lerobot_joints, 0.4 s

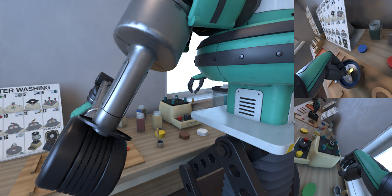R joints -61 139 14 77 -148 -45 -119, 539 -271 150, 12 24 -96, 42 87 26, 10, tips 15 35 124, 21 59 125, 4 60 125, -12 60 122, -27 62 109. L joints -12 34 4 124 -2 -99 75, 360 403 86, 0 0 -100, -39 -92 0, 0, tips 15 -41 125, 16 -53 126, 6 -44 74, -10 -41 66, -21 -39 60. Torso joints 338. Base. Camera -214 372 343, 90 -36 -24, -38 -92 -3
{"right_j1.pos": -61.4, "right_j2.pos": 139.3, "right_j3.pos": 14.2, "right_j4.pos": 77.2, "right_j5.pos": -148.0, "right_j6.pos": -45.2, "right_j7.pos": -119.4, "right_grip.pos": 10, "right_thumb_x.pos": 15.2, "right_thumb_y.pos": 34.7, "right_thumb_z.pos": 124.4, "right_index_x.pos": 20.8, "right_index_y.pos": 59.0, "right_index_z.pos": 125.3, "right_middle_x.pos": 3.8, "right_middle_y.pos": 59.6, "right_middle_z.pos": 125.3, "right_ring_x.pos": -12.3, "right_ring_y.pos": 59.8, "right_ring_z.pos": 122.0, "right_little_x.pos": -27.2, "right_little_y.pos": 61.6, "right_little_z.pos": 109.2, "left_j1.pos": -12.0, "left_j2.pos": 34.4, "left_j3.pos": 3.7, "left_j4.pos": 124.3, "left_j5.pos": -1.7, "left_j6.pos": -98.8, "left_j7.pos": 75.1, "left_grip.pos": 0, "left_thumb_x.pos": 14.9, "left_thumb_y.pos": -40.8, "left_thumb_z.pos": 124.6, "left_index_x.pos": 16.3, "left_index_y.pos": -53.0, "left_index_z.pos": 125.9, "left_middle_x.pos": 5.8, "left_middle_y.pos": -43.6, "left_middle_z.pos": 74.4, "left_ring_x.pos": -10.1, "left_ring_y.pos": -40.7, "left_ring_z.pos": 65.7, "left_little_x.pos": -21.0, "left_little_y.pos": -39.3, "left_little_z.pos": 59.7, "t1.pos": 338.3, "forward.pos": 0.0, "left.pos": 0.0, "turn_left.pos": 0.0}

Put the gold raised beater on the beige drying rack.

{"right_j1.pos": -61.4, "right_j2.pos": 139.3, "right_j3.pos": 14.2, "right_j4.pos": 77.3, "right_j5.pos": -148.0, "right_j6.pos": -45.2, "right_j7.pos": -119.4, "right_grip.pos": 10, "right_thumb_x.pos": 15.1, "right_thumb_y.pos": 34.7, "right_thumb_z.pos": 124.5, "right_index_x.pos": 20.8, "right_index_y.pos": 59.1, "right_index_z.pos": 125.0, "right_middle_x.pos": 3.8, "right_middle_y.pos": 59.4, "right_middle_z.pos": 125.0, "right_ring_x.pos": -12.4, "right_ring_y.pos": 59.8, "right_ring_z.pos": 122.1, "right_little_x.pos": -27.3, "right_little_y.pos": 61.5, "right_little_z.pos": 109.2, "left_j1.pos": -14.7, "left_j2.pos": 36.0, "left_j3.pos": 5.3, "left_j4.pos": 125.6, "left_j5.pos": 1.0, "left_j6.pos": -94.5, "left_j7.pos": 71.4, "left_grip.pos": 28, "left_thumb_x.pos": 14.8, "left_thumb_y.pos": -13.3, "left_thumb_z.pos": 125.1, "left_index_x.pos": 14.5, "left_index_y.pos": -80.6, "left_index_z.pos": 126.4, "left_middle_x.pos": 5.8, "left_middle_y.pos": -43.7, "left_middle_z.pos": 73.8, "left_ring_x.pos": -10.1, "left_ring_y.pos": -40.7, "left_ring_z.pos": 64.7, "left_little_x.pos": -21.1, "left_little_y.pos": -39.4, "left_little_z.pos": 59.1, "t1.pos": 338.3, "forward.pos": 0.0, "left.pos": 0.0, "turn_left.pos": 0.0}
